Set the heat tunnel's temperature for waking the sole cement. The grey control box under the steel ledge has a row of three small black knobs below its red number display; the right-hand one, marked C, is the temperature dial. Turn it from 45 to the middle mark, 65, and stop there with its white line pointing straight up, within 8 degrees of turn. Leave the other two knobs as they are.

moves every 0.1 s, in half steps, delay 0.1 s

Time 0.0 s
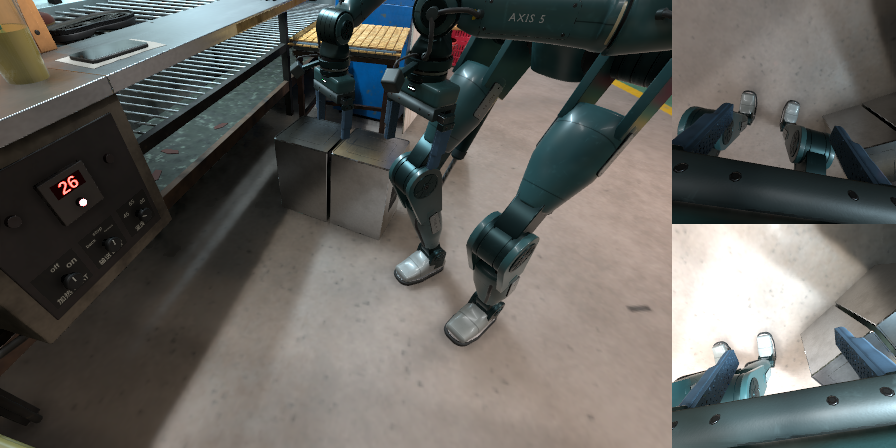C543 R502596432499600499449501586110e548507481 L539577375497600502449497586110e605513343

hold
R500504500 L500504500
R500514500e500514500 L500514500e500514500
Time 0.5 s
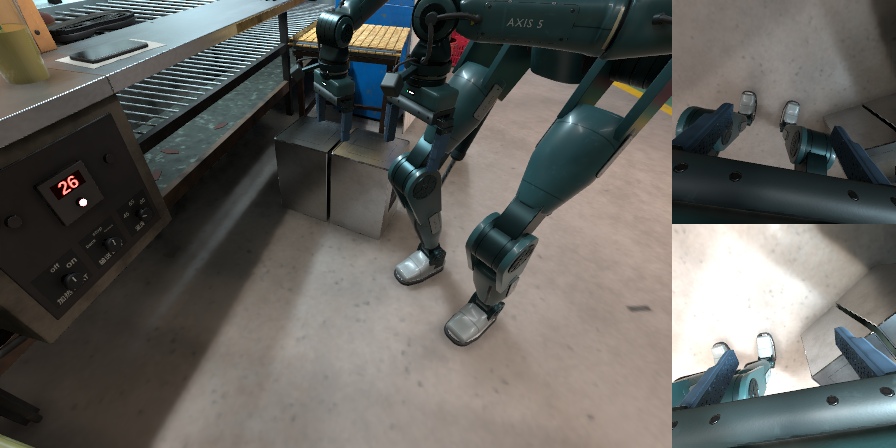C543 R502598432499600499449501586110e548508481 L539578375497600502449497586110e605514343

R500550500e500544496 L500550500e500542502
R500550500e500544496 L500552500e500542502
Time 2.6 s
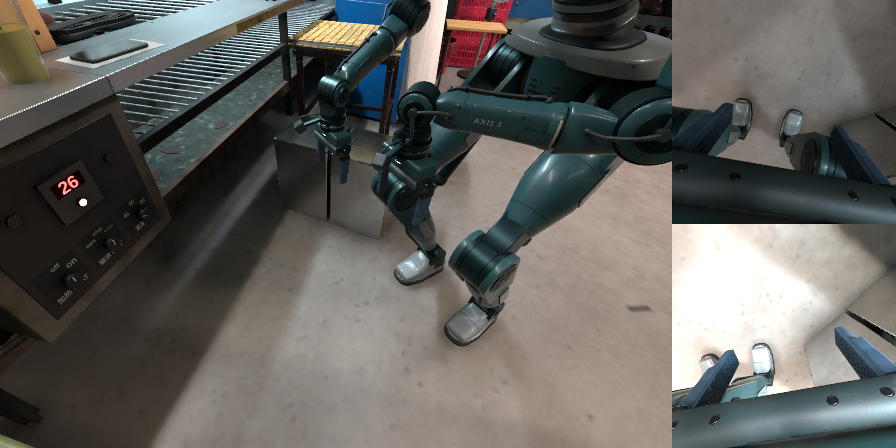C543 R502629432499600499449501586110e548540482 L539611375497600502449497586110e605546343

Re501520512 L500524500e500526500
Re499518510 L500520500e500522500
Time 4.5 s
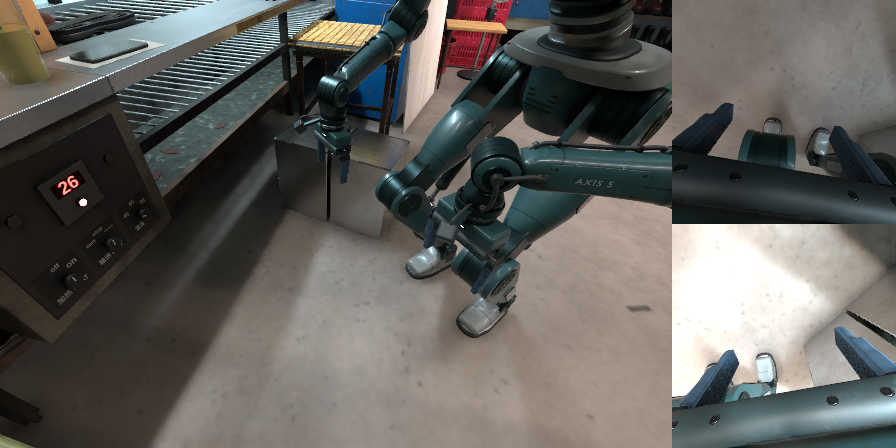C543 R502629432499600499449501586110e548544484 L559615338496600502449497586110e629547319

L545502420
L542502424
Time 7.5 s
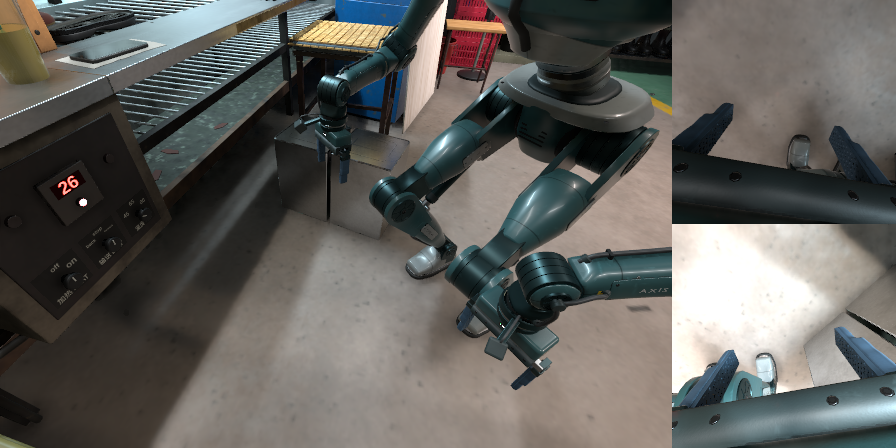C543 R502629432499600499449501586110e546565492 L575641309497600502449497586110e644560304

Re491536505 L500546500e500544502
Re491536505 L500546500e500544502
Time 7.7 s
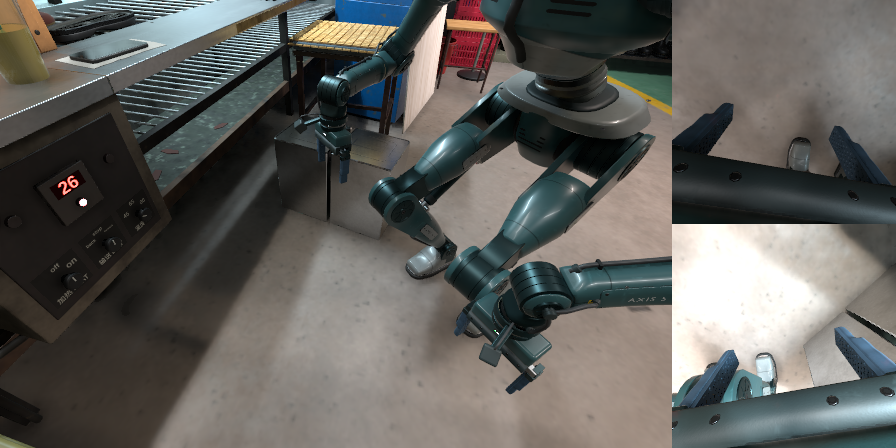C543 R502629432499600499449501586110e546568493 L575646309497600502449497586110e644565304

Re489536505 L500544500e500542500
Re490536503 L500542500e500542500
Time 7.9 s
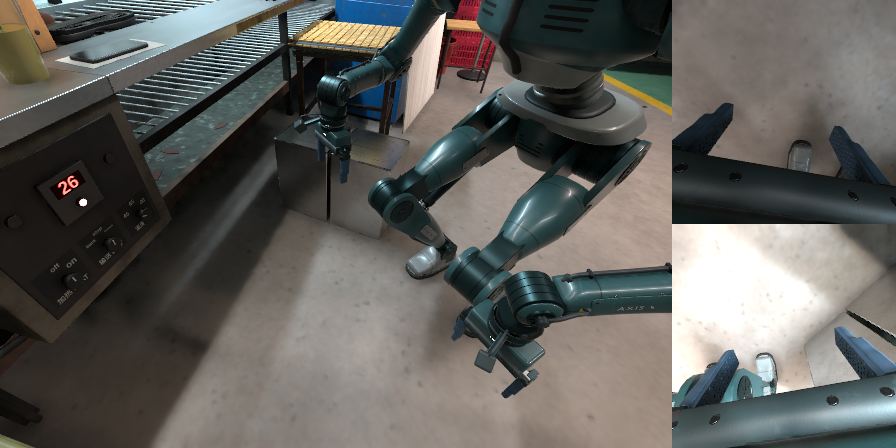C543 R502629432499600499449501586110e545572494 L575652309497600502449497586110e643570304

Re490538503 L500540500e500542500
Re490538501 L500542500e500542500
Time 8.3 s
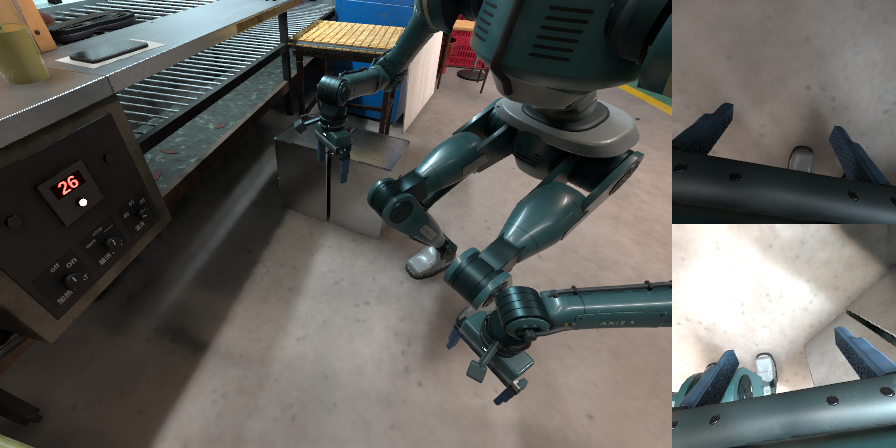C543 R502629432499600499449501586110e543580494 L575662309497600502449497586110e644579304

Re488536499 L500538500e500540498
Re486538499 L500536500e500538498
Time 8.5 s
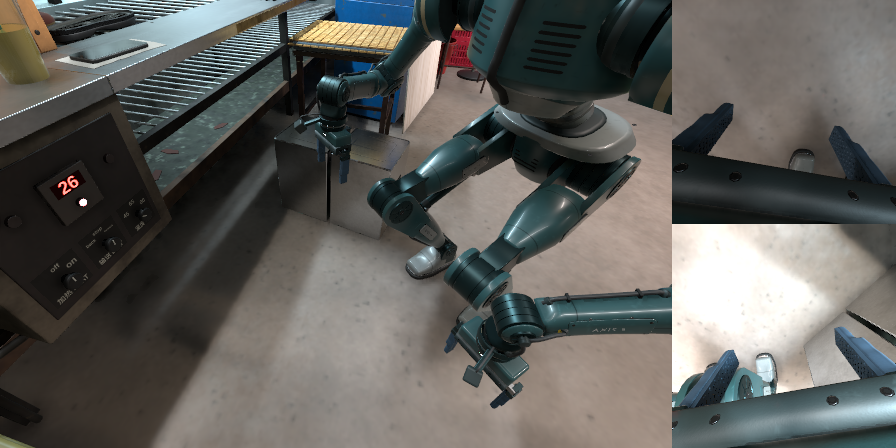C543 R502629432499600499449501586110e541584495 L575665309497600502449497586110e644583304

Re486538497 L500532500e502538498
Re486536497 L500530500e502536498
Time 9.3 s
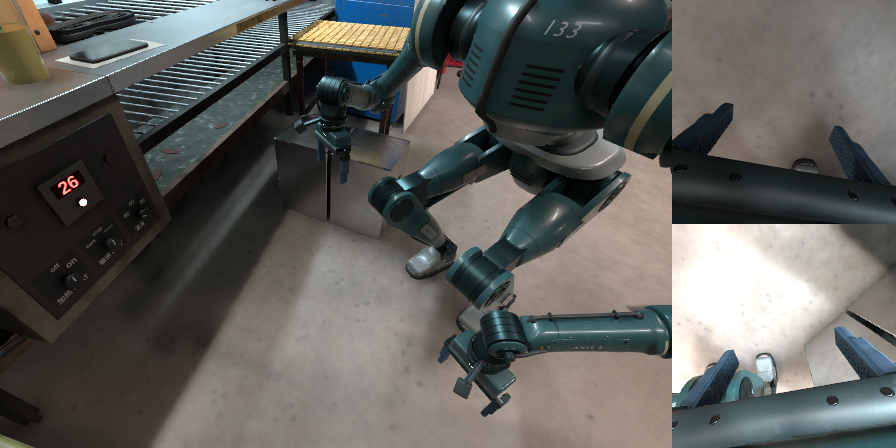C543 R502629432499600499449501586110e537597493 L575678309497600502449497586110e644597304

R500502500 L500510500e500508500
Le500504500
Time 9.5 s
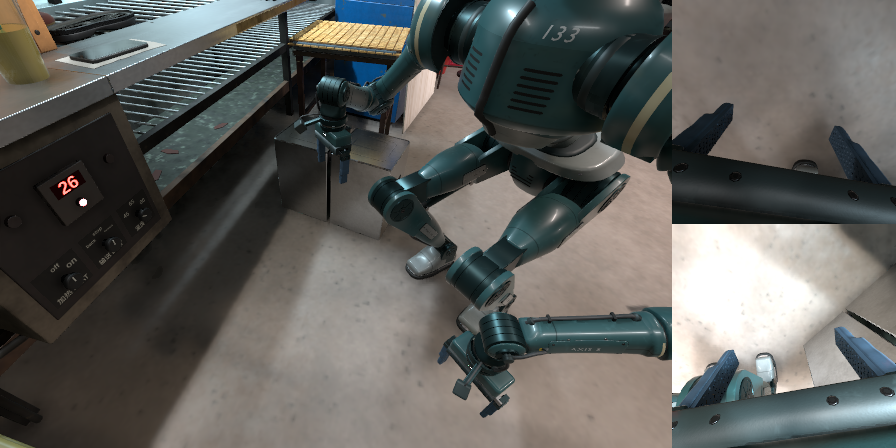C543 R502629432499600499449501586110e536598493 L575679309497600502449497586110e644598304

hold
hold
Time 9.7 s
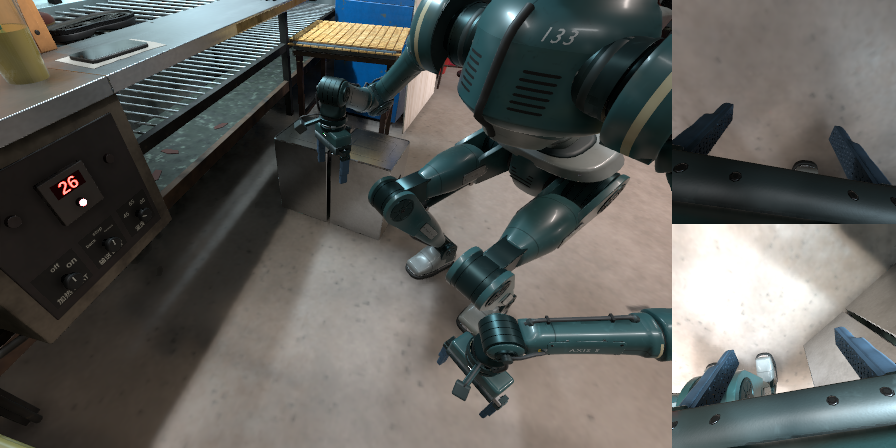C543 R502629432499600499449501586110e536599493 L575680309497600502449497586110e644598304

R492500497502496500460
R485500494506492503460e472488499
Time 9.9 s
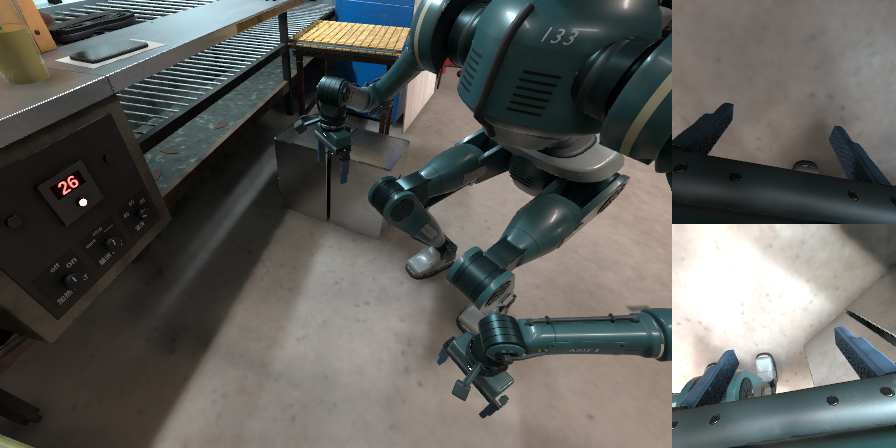C543 R502629432499600499449501586110e536599493 L575680309497600502449497586110e644598304

R481500494508490503460e464480500
R479500494508488503460e464480498
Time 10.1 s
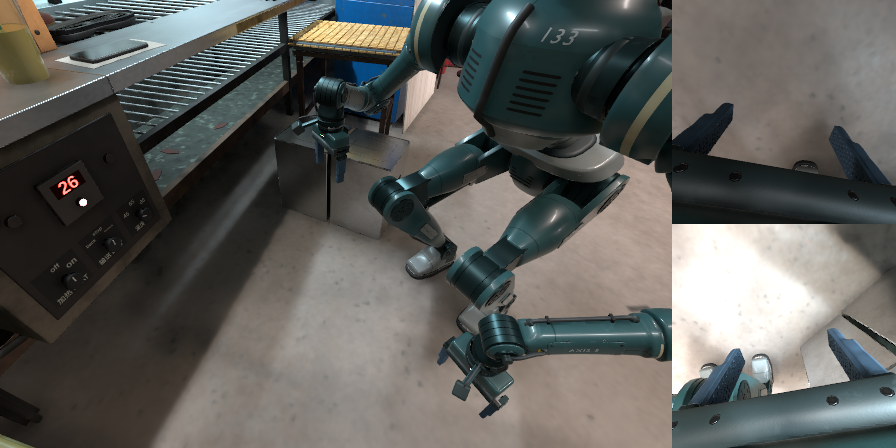C543 R500629432498600502445498584091e533598493 L575680309497600502449497586110e644598304

R477500491508484505500e460478496
R475500489510484505500e456476495
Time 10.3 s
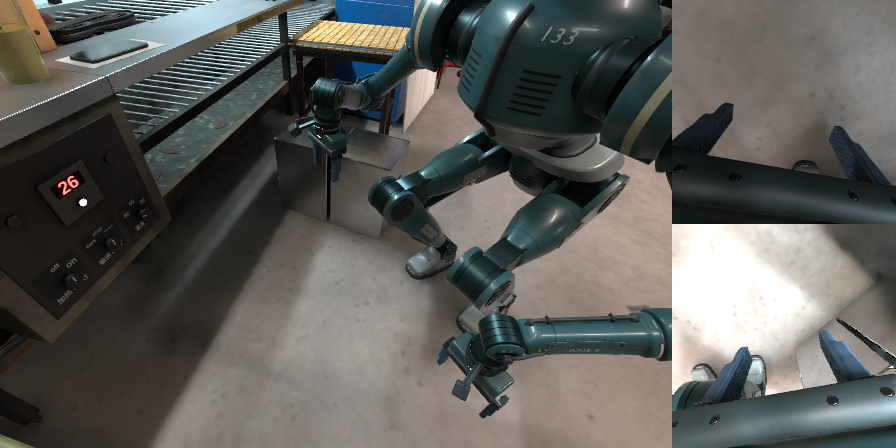C543 R498629431498600504443495582078e529595492 L575680309497600502449497586110e644598304

R471500489512484505500e453474489
R469500487512482505500e453474485
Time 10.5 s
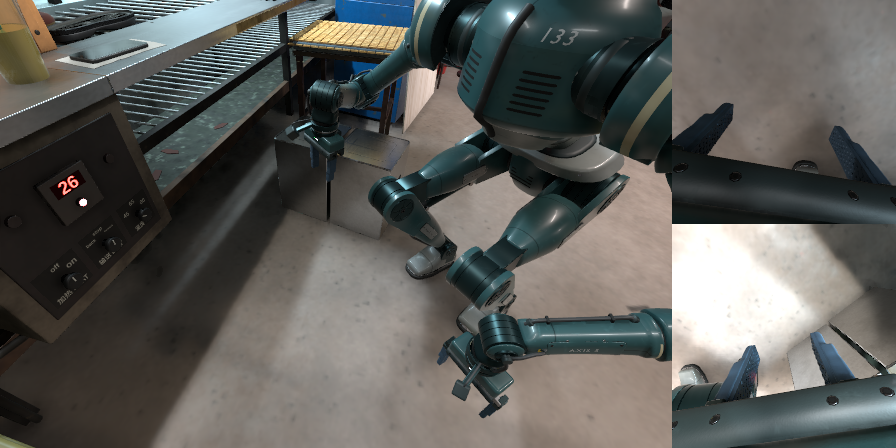C543 R495629430495600507438491578060e524593492 L575680309497600502449497586110e644599304

R465498484512480505500e456476481
R463498484513478505500e456476477
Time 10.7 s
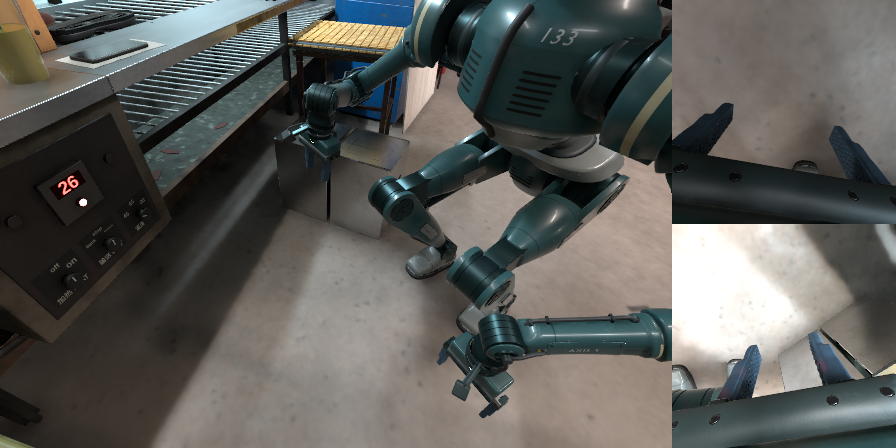C543 R491629429492599512431485571056e519590490 L575680309497600502449497586110e644599304

R460498484515476508500e458476475
R458498483515476508500e461476474
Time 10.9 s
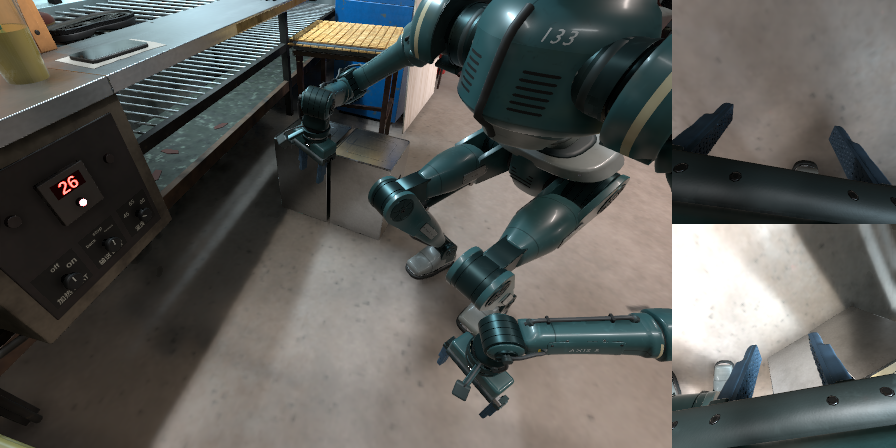C543 R488628427490598516427482566056e514587488 L575680309497600502449497586110e644598304

R456498483515476508500e463476472
R456498481515474508500e463476470
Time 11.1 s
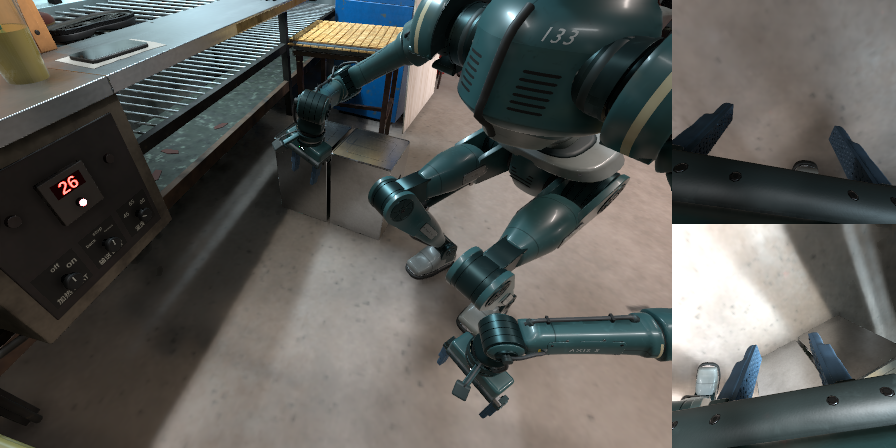C543 R483628426485597521422476558056e510585485 L575680309497600502449497586110e644598304

R454498479515472508500e465476468
R452498479517472508500e467478466
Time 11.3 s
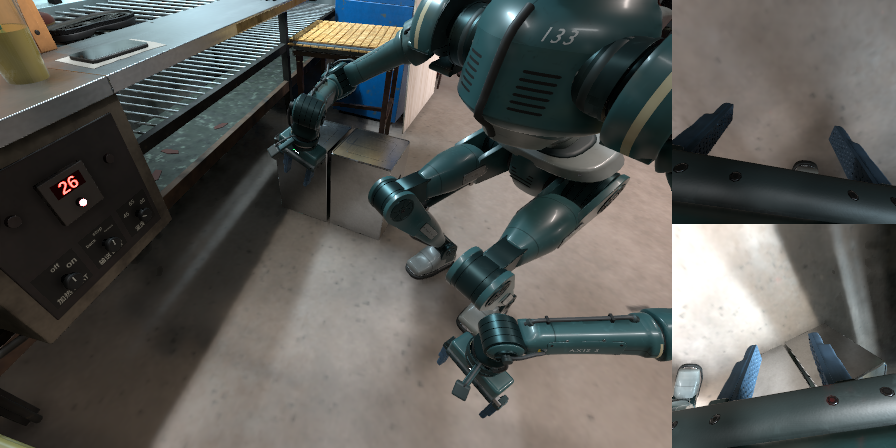C543 R476628424479594526417469546056e505582481 L575680309497600502449497586110e644598304

R448498478519472508500e472484465
R446498478519470510500
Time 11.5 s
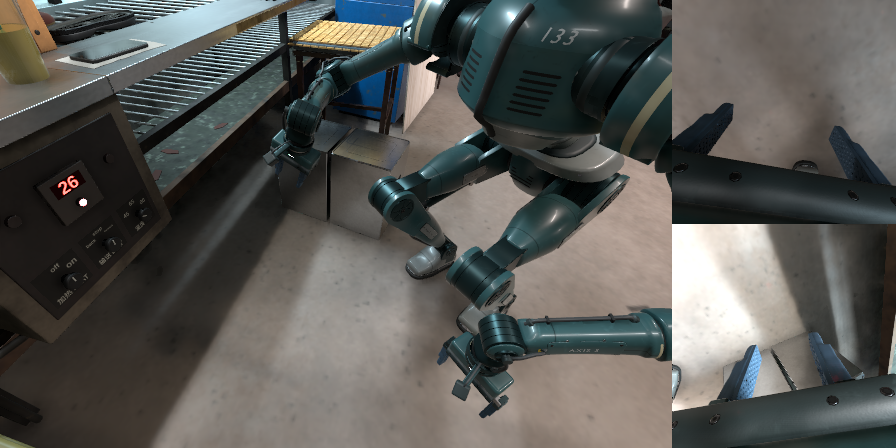C543 R471628422473592530413464534056e502580478 L575680309497600502449497586110e644598304

R446498478519470510500
R446498478517470508500
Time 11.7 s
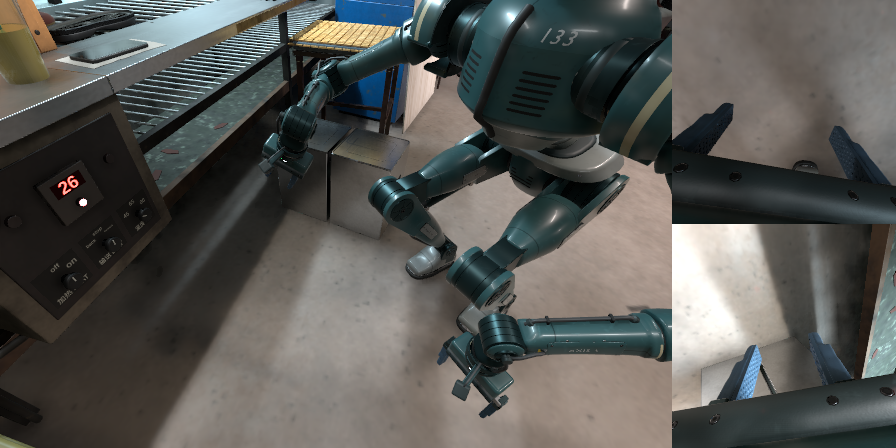C543 R465627419467588533412459521056e499579474 L575680309497600502449497586110e644599304

R444498476519470508500
R444496474519468510500
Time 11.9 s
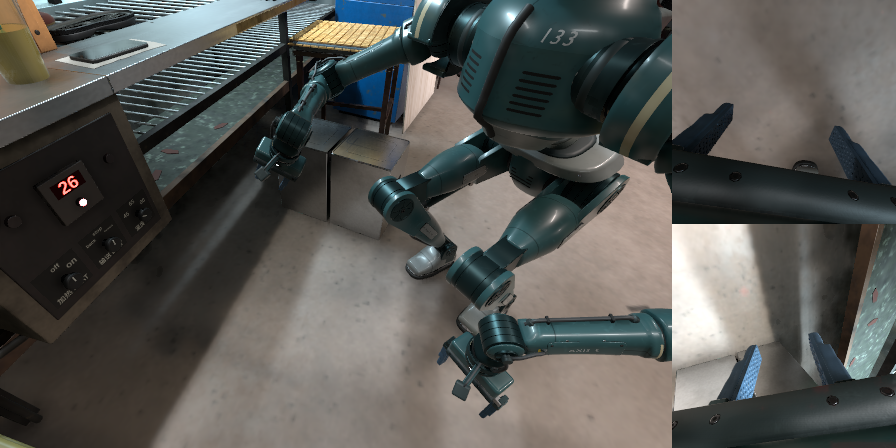C543 R458627417461585535411455508056e497578470 L575680309497600502449497586110e644599304

R444494474519468510500
R446494476519470510500
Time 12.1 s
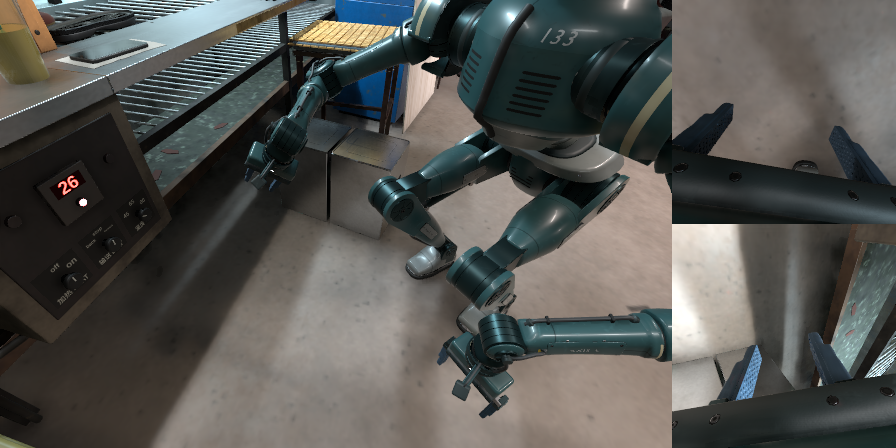C543 R452626414453581536412452494056e496577466 L575680309497600502449497586110e644599304

R446496474519470510500
R446496474519468508500
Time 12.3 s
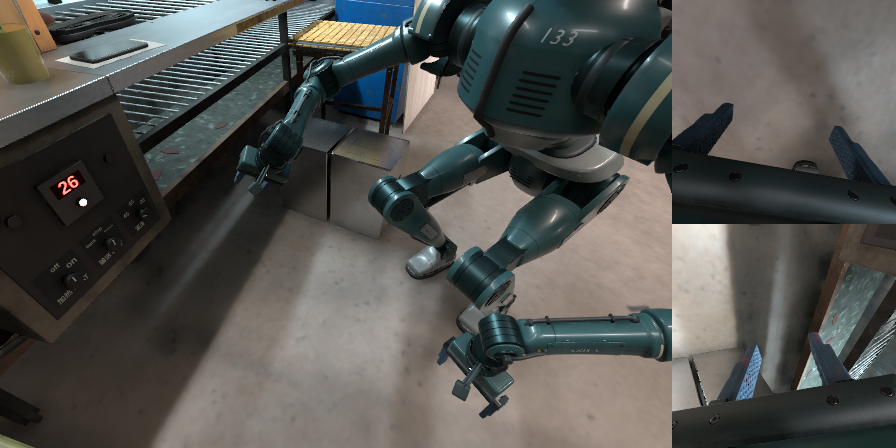C543 R446626412446576537416450481056e494576463 L575680309497600502449497586110e644599304

R448496474519470508500
R449496472517470510500
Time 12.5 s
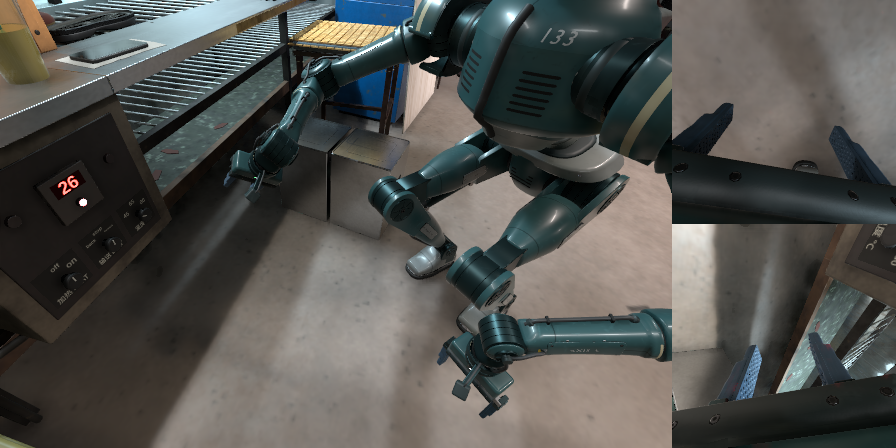C543 R441625410442573536419450470056e493575460 L575680309497600502449497586110e644599304

R451496473517470510500
R452496475517470508500
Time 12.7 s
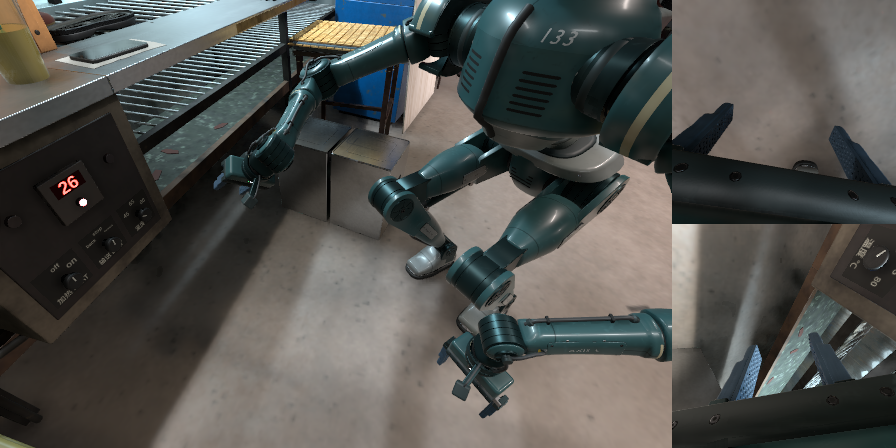C543 R434625406434567533426450455056e493574458 L575680309497600502449497586110e644599304

R454496477517472508500
R454496475517474508500
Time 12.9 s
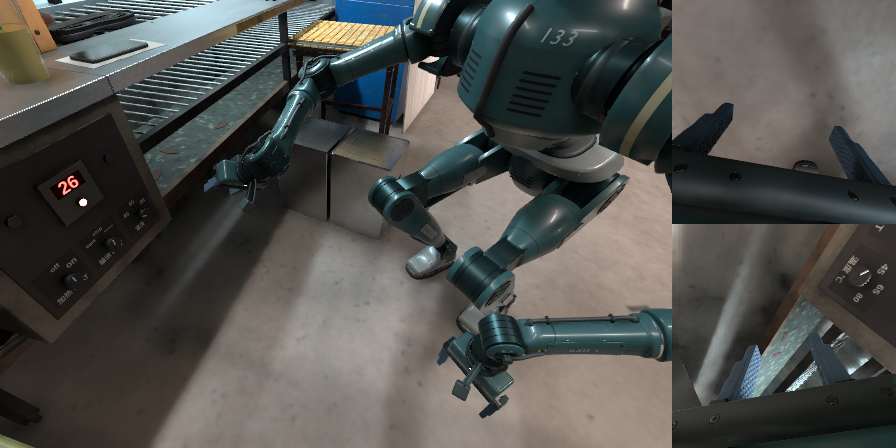C543 R430624404430564531431451447056e492573456 L575680309497600502449497586110e644599304

R456496475515474508500
R458498477515474508500
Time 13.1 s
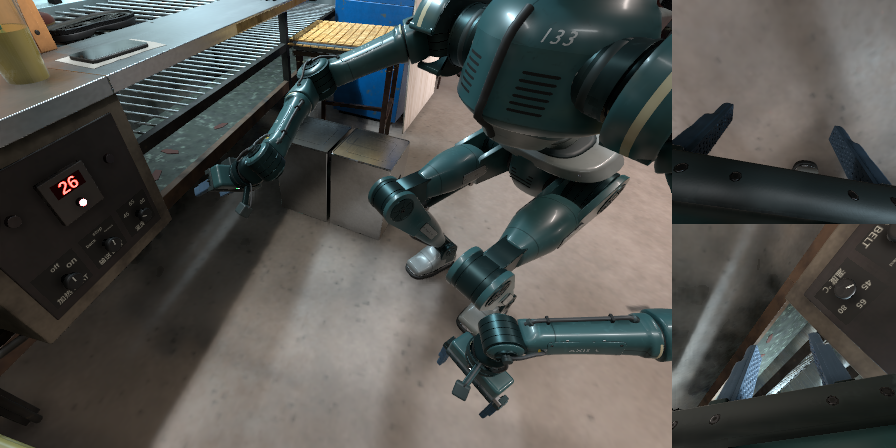C543 R423623400424559527440453435056e491572453 L575680309497600502449497586110e644599304

R460498478513476507500
R462496478513478507500
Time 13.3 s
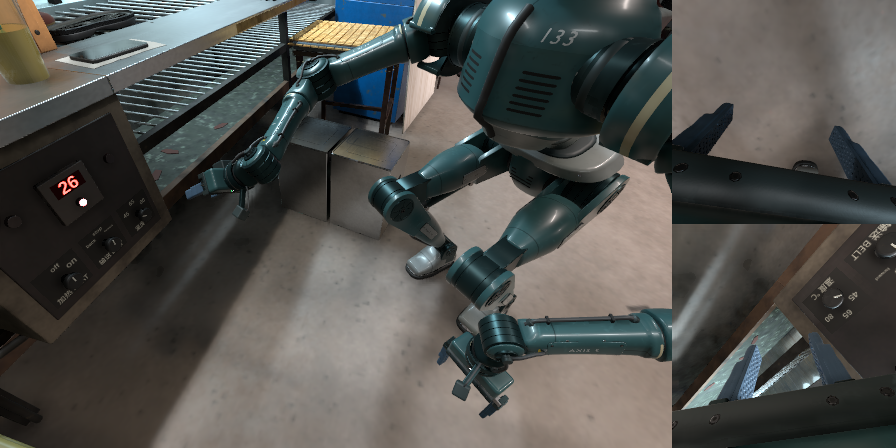C543 R419623399421557524446455429056e491571452 L575680309497600502449497586110e644599304

R466496482513480505500
R468500482512480505500
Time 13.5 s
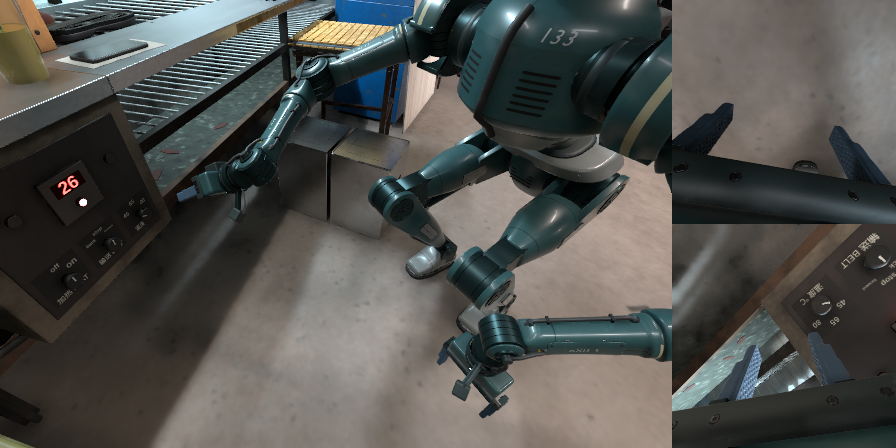C543 R414622395417552519455459421056e491571450 L575680309497600502449497586110e644599304

R470498483510482505500
R471498485510484505500
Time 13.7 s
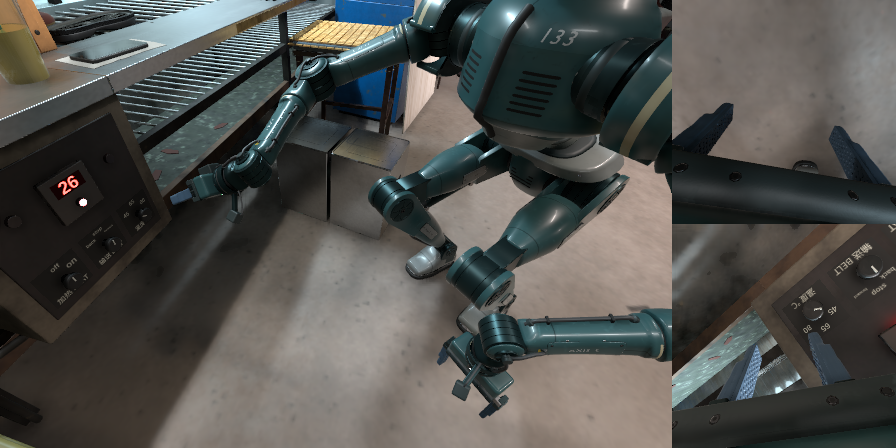C543 R411622394415550516462461416056e491571449 L575680309497600502449497586110e644599304

R475498485510486505500
R479498486510486505500
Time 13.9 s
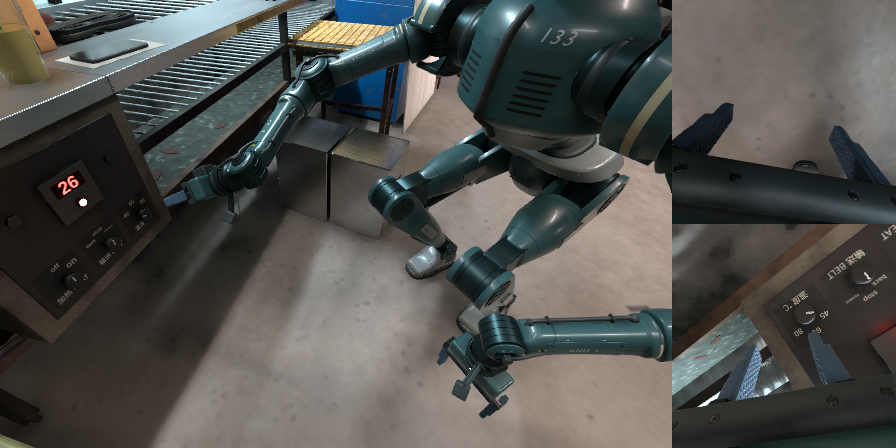C543 R407622392413548513467464413056e491570448 L575680309497600502449497586110e644599304

R483498488508488503500
R485500492506490503500
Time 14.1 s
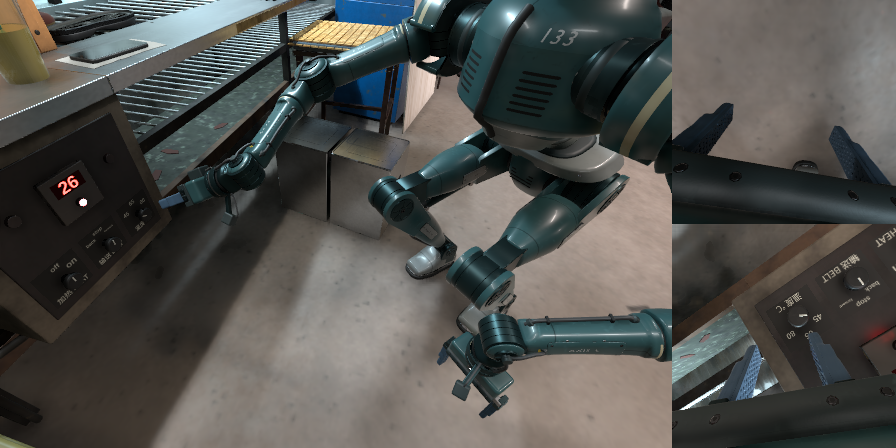C543 R405622390412546510472467410056e491570446 L575680309497600502449497586110e644599304

R490500495
hold
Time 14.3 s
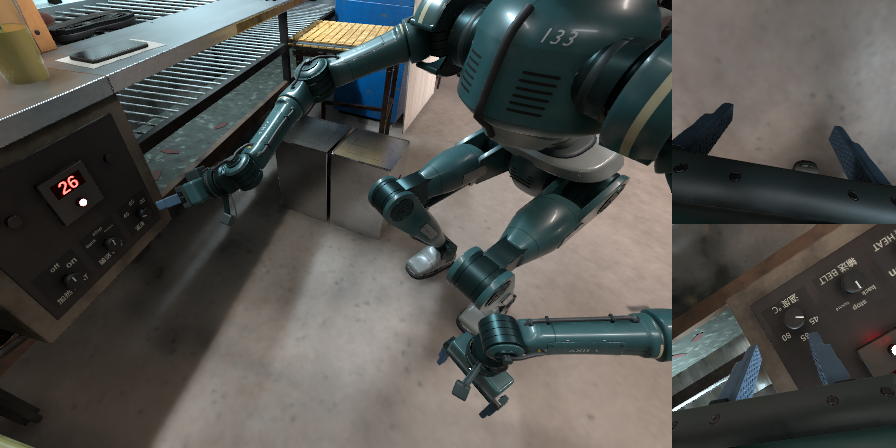C543 R404622389411545508476468408056e490570446 L575680309497600502449497586110e644599304

hold
hold
R498500502500498500494
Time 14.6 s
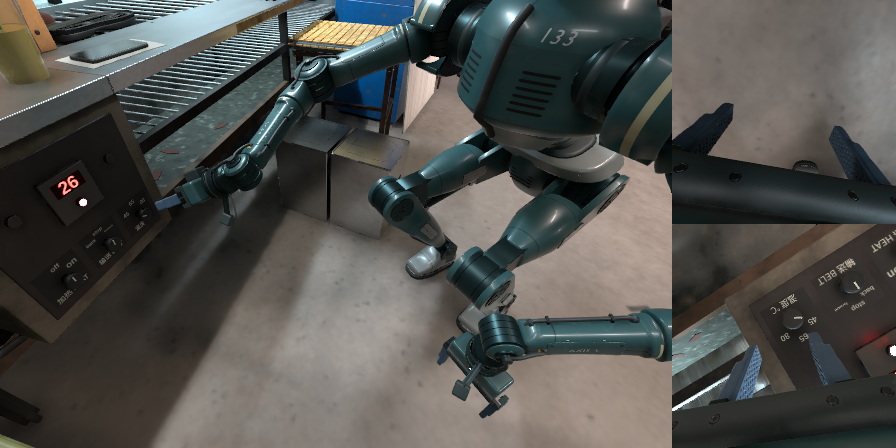C543 R404622389411545508476468408056e490570445 L575680309497600502449497586110e644599304

R496502500500496498500
R494502497498496498500
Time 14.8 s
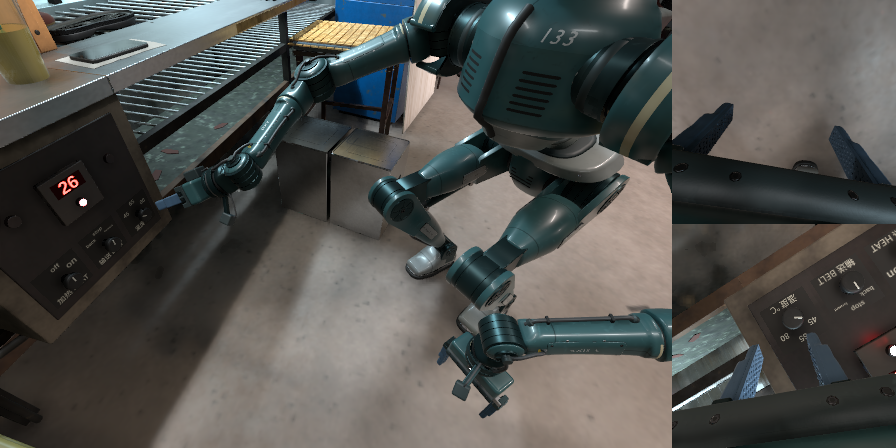C543 R403622389411546507477468408049e490570446 L575680309497600502449497586110e644599304

R492502497498496498500
R490502497498494498500
